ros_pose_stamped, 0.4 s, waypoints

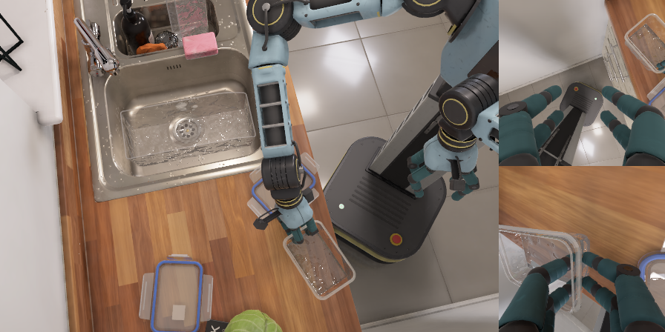R 468 -208 955, 19 42 -89, -36 -81 -46, 0, tips 18 -6 131, 19 7 130, -19 7 130, -19 -7 131. L 292 -35 1164, 22 27 -94, 42 -89 -16, 49, tips 19 32 130, 19 -33 131, -19 -33 131, -19 33 131. Camera 681 -208 1972, -27 -17 -95, -54 84 0
right_pose: {position: {x: 0.4681, y: -0.2075, z: 0.9547}, orientation: {x: -0.950, y: 0.202, z: -0.051, w: 0.232}}
right_gripper: {position: 0.0000}
right_thumb: {thumb_x: 0.0184, thumb_y: -0.0059, thumb_z: 0.1306}
right_index: {index_x: 0.0186, index_y: 0.0072, index_z: 0.1300}
right_middle: {middle_x: -0.0186, middle_y: 0.0066, middle_z: 0.1303}
right_ring: {ring_x: -0.0186, ring_y: -0.0066, ring_z: 0.1308}
left_pose: {position: {x: 0.2916, y: -0.0347, z: 1.1638}, orientation: {x: -0.964, y: -0.203, z: -0.135, w: 0.109}}
left_gripper: {position: 0.0492}
left_thumb: {thumb_x: 0.0186, thumb_y: 0.0324, thumb_z: 0.1304}
left_index: {index_x: 0.0186, index_y: -0.0330, index_z: 0.1309}
left_middle: {middle_x: -0.0186, middle_y: -0.0325, middle_z: 0.1306}
left_ring: {ring_x: -0.0186, ring_y: 0.0334, ring_z: 0.1306}

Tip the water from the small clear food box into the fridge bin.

right_pose: {position: {x: 0.4674, y: -0.2075, z: 0.9930}, orientation: {x: -0.950, y: 0.201, z: -0.052, w: 0.234}}
right_thumb: {thumb_x: 0.0184, thumb_y: 0.0184, thumb_z: 0.1151}
right_index: {index_x: 0.0186, index_y: -0.0258, index_z: 0.1057}
right_middle: {middle_x: -0.0186, middle_y: -0.0271, middle_z: 0.1055}
right_ring: {ring_x: -0.0186, ring_y: 0.0281, ring_z: 0.1038}
left_pose: {position: {x: 0.2913, y: -0.0346, z: 1.1638}, orientation: {x: -0.964, y: -0.204, z: -0.133, w: 0.107}}
left_gripper: {position: 0.0499}
left_thumb: {thumb_x: 0.0186, thumb_y: 0.0325, thumb_z: 0.1304}
left_index: {index_x: 0.0186, index_y: -0.0333, index_z: 0.1310}
left_middle: {middle_x: -0.0186, middle_y: -0.0322, middle_z: 0.1307}
left_ring: {ring_x: -0.0186, ring_y: 0.0338, ring_z: 0.1305}
